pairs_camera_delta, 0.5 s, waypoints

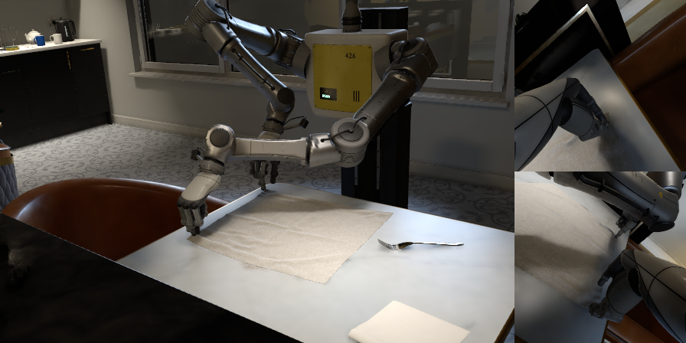R 33 32 1569, 6 94 32, -57 30 -77, 22, tips 14 24 134, 17 77 136, 7 47 80, -11 44 71. L -154 148 1329, 6 94 33, 57 -30 77, 0, tips 18 -45 132, 19 -54 133, 7 -48 68, -11 -46 61. Camera 588, -6 -94 -33

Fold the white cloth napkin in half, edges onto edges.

R: position x=+0 y=+0 z=+1 grip=-1 thumb thumb_x=+0 thumb_y=+0 thumb_z=+0 index index_x=+0 index_y=+0 index_z=+0 middle middle_x=+0 middle_y=+0 middle_z=+1 ring ring_x=+0 ring_y=-1 ring_z=+0 | L: position x=+8 y=-11 z=+9 rotation rx=+0.0 ry=+0.0 rz=-0.1 thumb thumb_x=-1 thumb_y=+2 thumb_z=+2 index index_x=-1 index_y=-3 index_z=+3 middle middle_x=-1 middle_y=+1 middle_z=+12 ring ring_x=+0 ring_y=+3 ring_z=+11
